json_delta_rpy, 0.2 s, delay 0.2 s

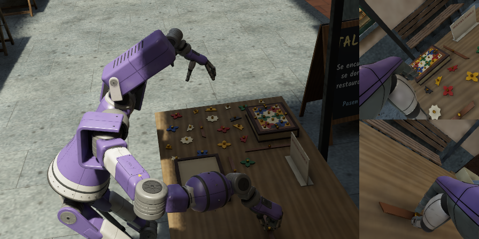R 602 -328 44, 0 0 -100, 99 -14 0, 1, tips 15 34 124, 16 56 125, 6 45 65, -10 41 57. L 382 400 260, 0 0 -100, -100 0 0, 96, tips 15 12 123, 21 -106 124, 4 -106 125, -13 -107 122. Base. Camera 438 -1413 1135, -8 85 -51, 100 4 -9

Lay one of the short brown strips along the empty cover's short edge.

{"right": {"position": {"x": -17.2, "y": 25.8, "z": 16.7}, "rotation": {"roll": 0.0, "pitch": 0.1, "yaw": 5.0}, "grip": 0.00}}
